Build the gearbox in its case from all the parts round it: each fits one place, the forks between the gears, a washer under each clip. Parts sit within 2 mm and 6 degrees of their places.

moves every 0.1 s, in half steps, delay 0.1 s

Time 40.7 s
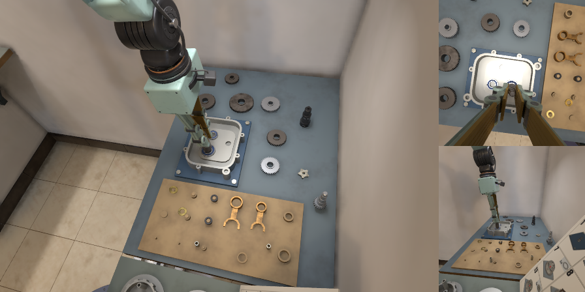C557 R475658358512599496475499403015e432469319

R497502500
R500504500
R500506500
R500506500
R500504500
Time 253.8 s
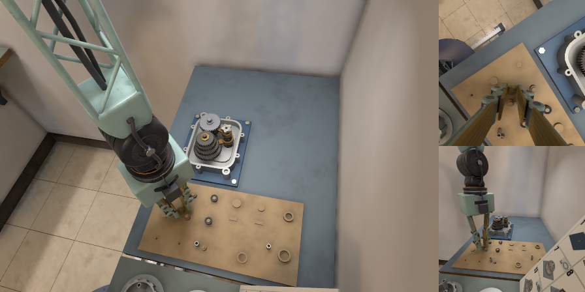C557 R461676318501600500582499557022e450473309

R499504499
R499504499
R500504500
R501506501
R500506503500498500500
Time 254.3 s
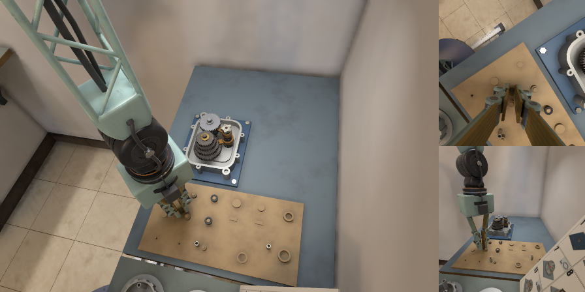C557 R460676318502600500582499557012e450474310

R499506504500494500500
R499506507500490500500
R496508510500486500500
R495508512500480500500
R495508512500474500500
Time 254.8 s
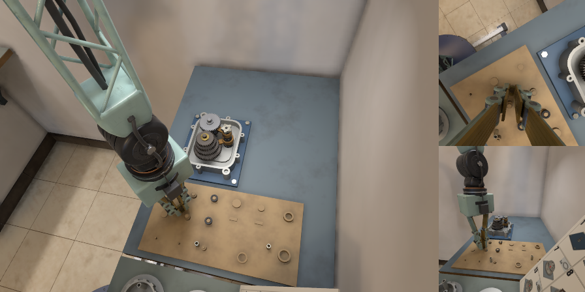C557 R460676319501600500577499564012e450474310

R494506510500470500500
R494506510500468500500
R492506509500466500500
R492506506500466500500
R489506506500468500500
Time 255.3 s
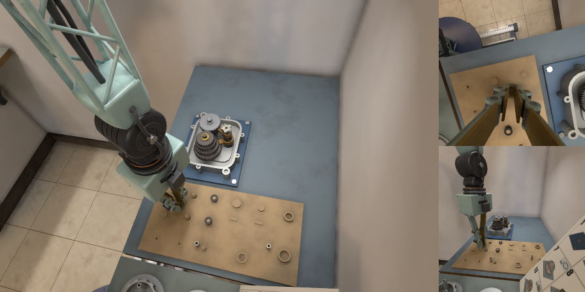C557 R458676322501600500555499583012e448474312

R489506506501468499500
R490506505501468499500
R490506502500470500500
R487506502500478500500
R485506502500486500500
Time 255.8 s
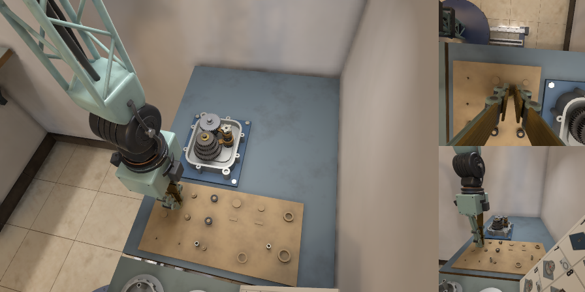C557 R456676324501600500529499596012e446474314

R486506501
R484506499501498501500
R482506500
R483506501
R483506501
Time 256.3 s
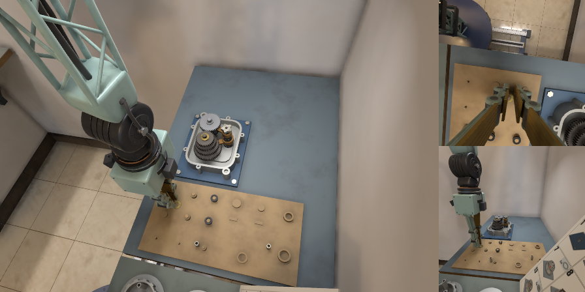C557 R452676325501600501525499597012e444474316

R483506498500500500500
R483506498
R490506499
R494506498
hold
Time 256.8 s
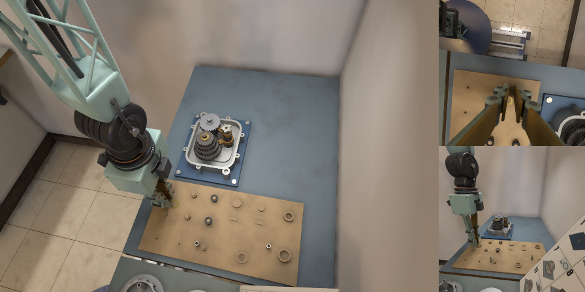C557 R449676325501600501525499597012e443474317

hold
hold
R497502497
R499498499
R508496497
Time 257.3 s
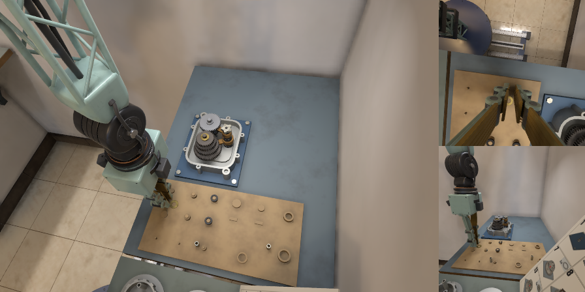C557 R448676325501600501525499597012e442474317

R524492494
R542494489
R552496487
R550500489
R541498493
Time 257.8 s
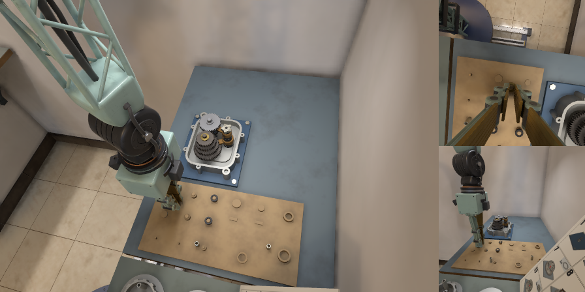C557 R457675323501600501525499597012e446473313

R527498497
R514498499
hold
hold
hold
